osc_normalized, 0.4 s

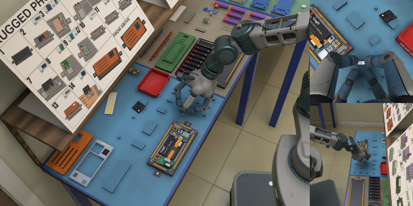R 478 -165 45, 46 20 -87, -29 -89 -35, 24, tips 0 -22 158, 22 0 157, 0 22 157, -22 0 157. Base. Camera 434 551 1061, 12 -58 -81, -99 -10 -8

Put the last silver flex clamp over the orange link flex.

[0.077, 0.033, -0.097, 0.007, 0.004, 0.012, 0.69, 0.000, 0.000, 0.000, 0.000, 0.000, 0.000, 0.000, 0.000, 0.000, 0.000, 0.000, 0.000, 0.000, 0.000, 0.000]
